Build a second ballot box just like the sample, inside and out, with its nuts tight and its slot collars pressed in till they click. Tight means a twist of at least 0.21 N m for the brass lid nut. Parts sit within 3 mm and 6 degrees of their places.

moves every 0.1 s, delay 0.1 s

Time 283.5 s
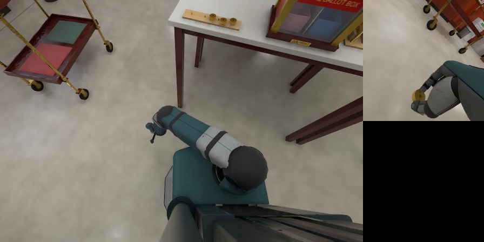C566 R443782355501600502425499567011t515528624i515564625m507545563e486644319 E500566

R500480500e500480500
R500481500e500481500
R500481500e500481500
R500481500e500481500
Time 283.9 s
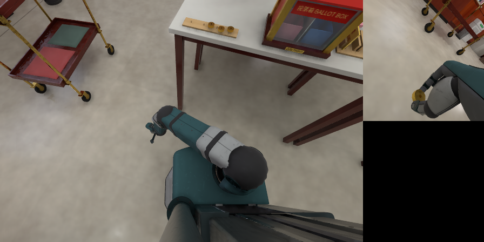C566 R443782355501600502425499567011t515528624i515564625m507545563e486644319 E500566

R500481500e500481500
R501481500e500481500
R500480500e500480500
R500480500e500480500
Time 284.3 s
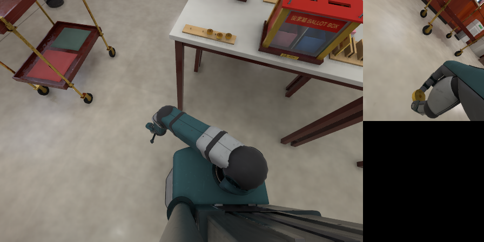C566 R443782355501600502425499567011t515528624i515564625m507545563e486644319 E500566

R500480500e500481500
R500481500e500481500
R500482500e501482500
R500480500e500480500
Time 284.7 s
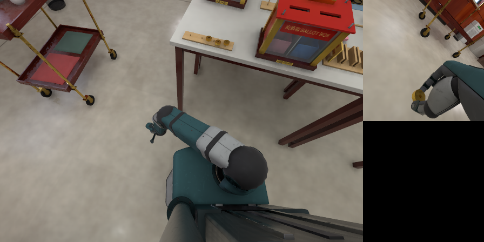C566 R443782355501600502425499567011t515528624i515564625m507545563e486645319 E500566

R500479500e500479500
R500480500e500480500
R501481500e500481500
R500481500e500481500
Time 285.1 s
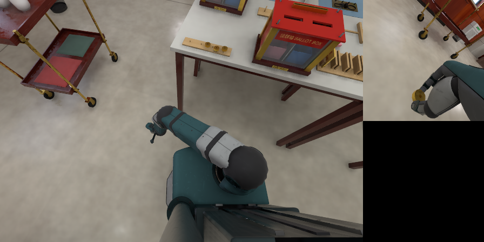C566 R443782355501600502425499567011t515528624i515564625m507545563e486644319 E500566

R500481500e500481500
R500481500e500481500
R500480500e500480500
R500481500e500481500
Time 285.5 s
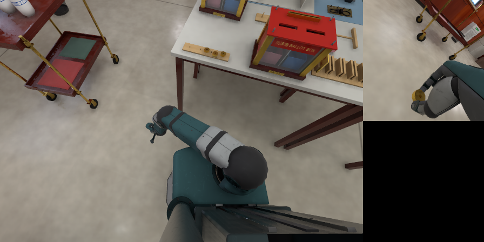C566 R443782355501600502425499567011t515528624i515564625m507545563e486644319 E500566

R500482500e500482500
R500481500e500481500
R500480500e500480500
R500481500e500481500
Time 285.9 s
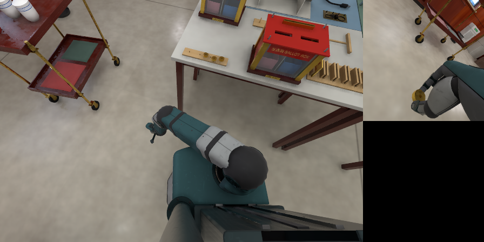C566 R443782355501600502425499567011t515528624i515564625m507545563e486644319 E500566

R500482500e500482500
R500481500e500481500
R500480500e500481500
R500481500e500481500
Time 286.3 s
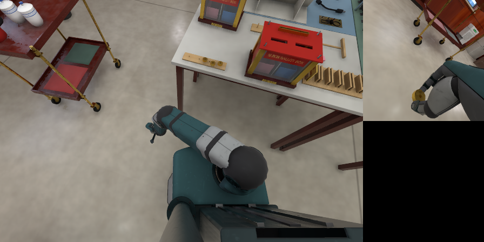C566 R443782355501600502425499567011t515528624i515564625m507545563e486644319 E500566

R500481500e500481500
R500481500e500481500
R500481500e501482500
R501484500e502485498
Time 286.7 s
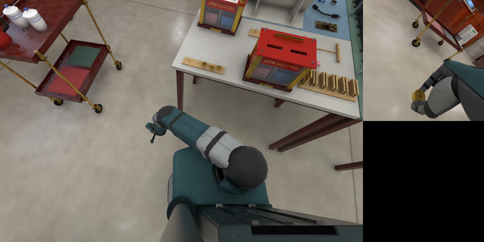C566 R443782355501600502425499567011t515528624i515564625m507545563e486645319 E500566

R500487500e502488498
R500491500e501491499
R500494500e500494500
hold
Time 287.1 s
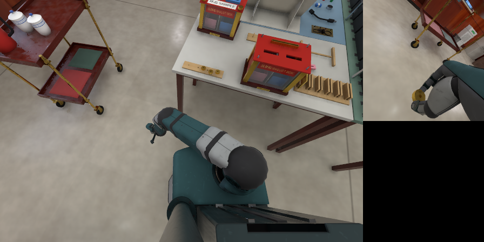C566 R443784355501600502425499567011t515528624i515564625m507545563e486648318 E500566

hold
hold
R500498500
R501494500e500494500
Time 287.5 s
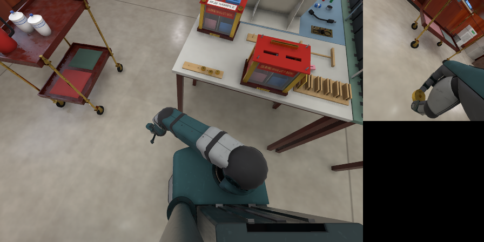C566 R443784355501600502425499567011t515528624i515564625m507545563e486647318 E500566

R500488500e500488500
R500482500e500482500
R500478500e499477501
R500474500e498473502
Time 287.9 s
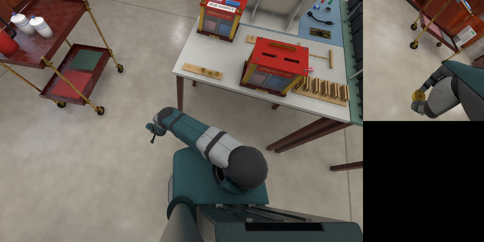C566 R443783355501600502425499567011t515528624i515564625m507545563e486646319 E500566

R501477500e499476501
R500479500e500479500
R500480500e500480500
R500479500e500479500
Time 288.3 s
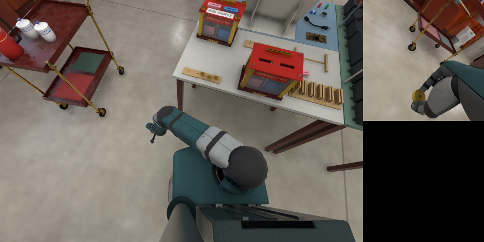C566 R443782354501600502425499567011t515528624i515564625m507545563e486645319 E500566

R500479500e500479500
R500479500e500479500
R500479500e500479500
R500479500e500479500
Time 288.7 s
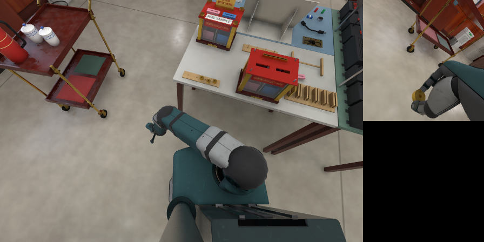C566 R443782355501600502425499567011t515528624i515564625m507545563e486645319 E500566

R500480500e500480500
R500480500e500480500
R500480500e500480500
R500480500e500480500
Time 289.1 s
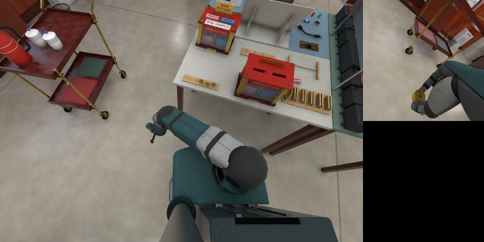C566 R443782355501600502425499567011t515528624i515564625m507545563e486645319 E500566

R501482500e501482500
R500486500e502487498
R500492500e502494498
hold
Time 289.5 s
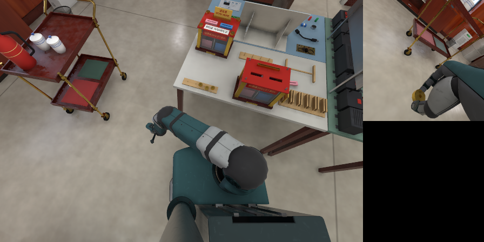C566 R443783355501600502425499567011t515528624i515564625m507545563e486647319 E500566

hold
hold
hold
hold
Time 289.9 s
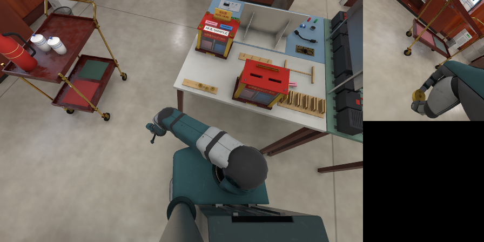C566 R443784355501600502425499567011t515528624i515564625m507545563e486648318 E500566

R500491500
R500481500
R500468500
R500457500
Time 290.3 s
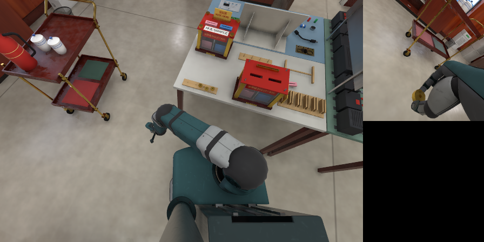C566 R443778354501600502425499567011t515528624i515564625m507545563e485643320 E500566

R500449501
R500447500
R500445500
R500445500
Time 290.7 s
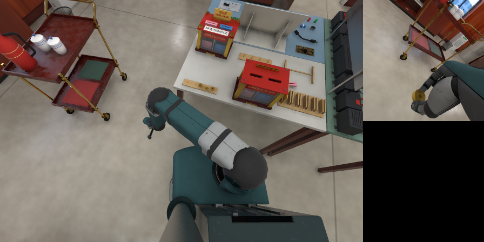C566 R443753355501600503425499567011t515528624i515564625m507545563e481615324 E500566

R500445500
R500446500
R500446500
R500445501
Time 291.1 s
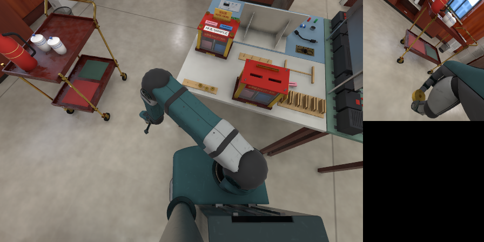C566 R443730355501600502425499567011t515528624i515564625m507545563e482592322 E500566

R500445501
R501446501
R502446502499501499500
R503445505
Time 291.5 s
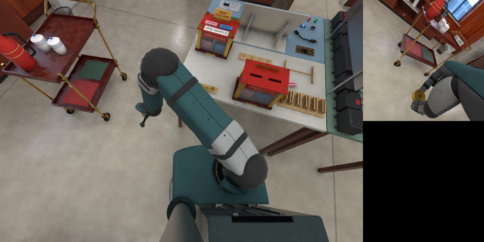C566 R444706355501600502426499567011t515528624i515564625m507545563e488570317 E500566

R507446509500502500500t500516495
R511448512500504500500
R516452517499505500500
R520455521499506499500
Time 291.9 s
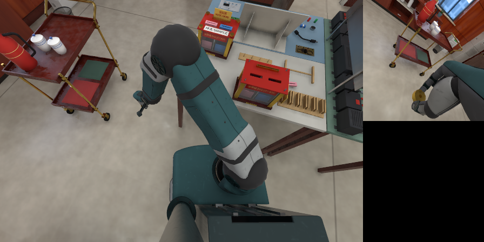C566 R448683360501600502429499571011t514529624i515564625m507545563e499553311 E500566

R525460526500507500500
R531466529500509500500
R536473531500510500500
R540479532500510499500
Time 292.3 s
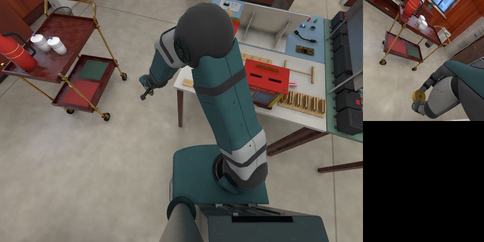C566 R460668372501600502439499579011t514529624i515564625m507545563e511545308 E500566

R544485532500511499500
R546490531500512500500
R548494529500512500500t502515496
R550497528500511499500
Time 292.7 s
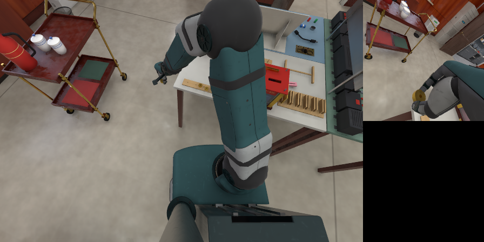C566 R479663385501600501454500589011t514529624i515564625m507545563e520542311 E500566

R551499526500511499500
R552500523500511500500
R553500520501511500500
R555500519501511500500
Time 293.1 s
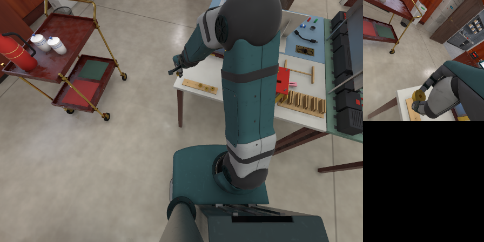C566 R501663395502600501470500595011t514528624i515564625m507545563e528543314 E500566

R556501516500511500500
R555501514500511500500
R556500511500511500500
R557500508500511499500
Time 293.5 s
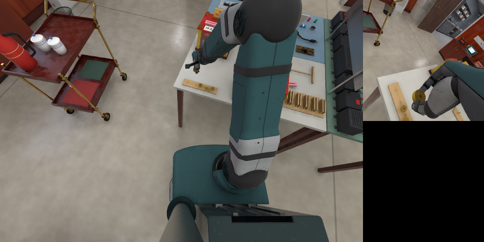C566 R524663401502600500487500599011t514528624i515564625m507545563e537543316 E500566

R557500506500511499500
R557500504500512500500t503516496
R557500501500512500500
R558500499500511499500
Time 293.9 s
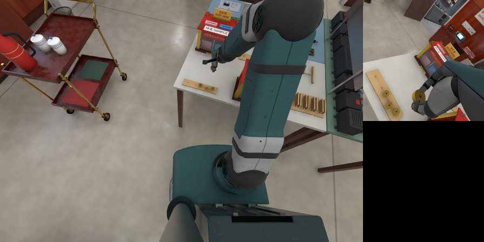C566 R545664403502600500502500600011t515528624i515564625m507545563e543543317 E500566

R557500496500511499500
R556500494500511499500
R556500491500511499500
R556500489500511500500
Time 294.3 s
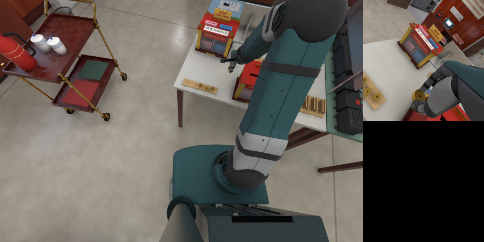C566 R571664400502600499521500598011t516528624i515564625m507545563e555544316 E500566

R552501488500511500500
R546503488500509499500
R530509491500505499500
R513512495
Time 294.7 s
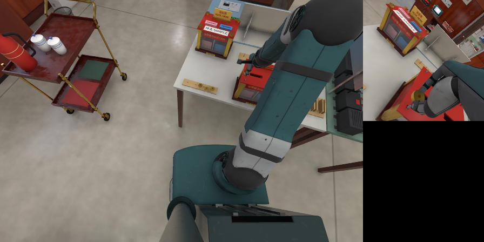C566 R588665396502600499533500594011t516528624i515564625m507545563e560544315 E500566

R505509498500501500500
hold
hold
hold
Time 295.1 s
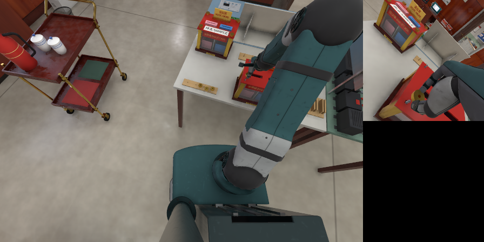C566 R590668396502600499534500594011t516528624i515564625m507545563e563546317 E500566

R500504499502504502500t500516495
R500509499503507504500
R500511499502505503500
R500511499
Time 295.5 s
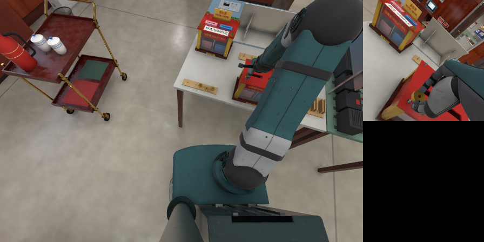C566 R590671395498600502540499591011t515529624i515564625m507545563e564548318 E500566

R500509499
R500505500
R500502500
R500501500
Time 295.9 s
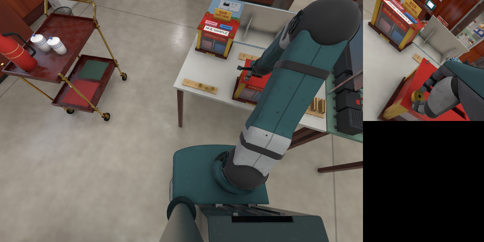C566 R590674395498600502541499591011t514529624i515564625m507545563e564549320 E500566

hold
hold
hold
R500502500499499499500
R499503500499497499500
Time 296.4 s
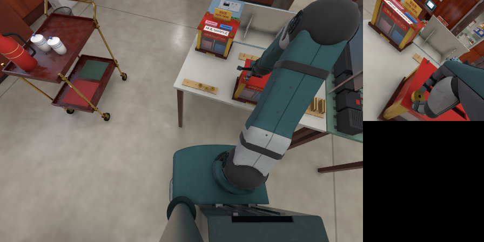C566 R590674395498600502540499592011t514529624i515564625m507545563e564550320 E500566

R499504501499497498500
R499504501499497498500
R499504500499497498500
R500504500
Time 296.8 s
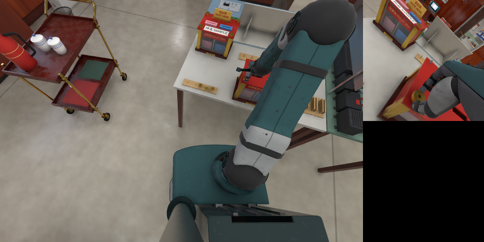C566 R590676395501600500535499594011t514529624i515564625m507545563e564551321 E500566

R501502500501504503500
R502501499503510507500
R502501499504513508500t503516495
R502501499505514509500
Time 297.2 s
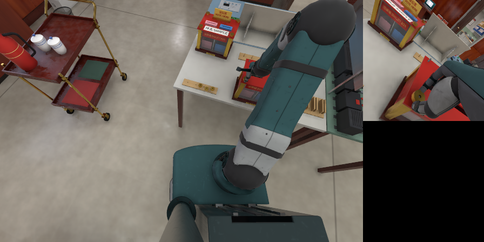C566 R590676395494600504546499589011t514528624i515564625m507545563e565551321 E500566

R502502498505514509500
R502502498505514509500
R502501498506514508500
R502501498507513508500
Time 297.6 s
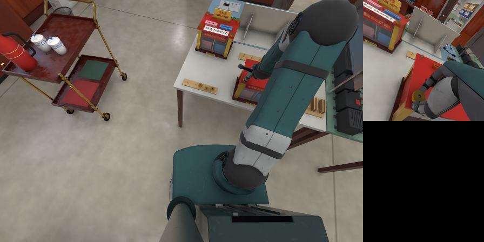C566 R590676395483597515564500577011t515528624i515564625m507545563e566551321 E500566

R501501499504508505500
R501501499
hold
hold
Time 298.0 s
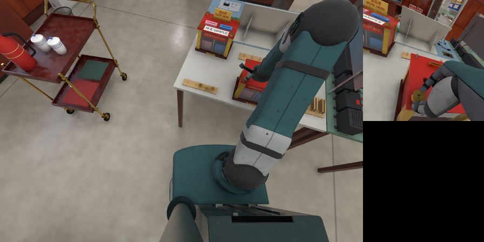C566 R590677395480596520569500572011t515528624i515564625m507545563e566551321 E500566

R500501500500498498500t502512497i502490497
R500500500500495495500t500504499i500496499
R499499501500490491500t500499500i500501500
R499498502501486487500t499497500i500503500
